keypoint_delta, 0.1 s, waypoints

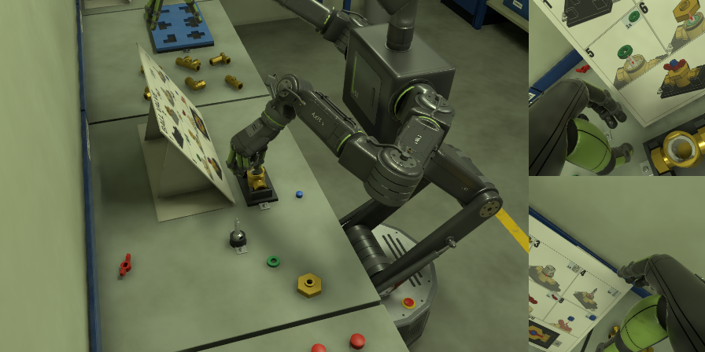R -230 594 1278, 0 100 -1, -96 0 -28, 96, tips 15 -12 123, 21 106 124, 4 106 125, -13 107 122, -28 104 102. L -45 813 962, 0 100 -1, 94 0 33, 26, tips 15 -27 124, 23 -68 126, 7 -67 125, -10 -40 66, -22 -39 59. Base. Camera 928, -1 66 75, 100 1 0

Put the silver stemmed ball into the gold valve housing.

R500500493500500502500501502t500500500 L499502495505501503497501500t500500500i500501500m500500500r500500500l500500500 B516532500
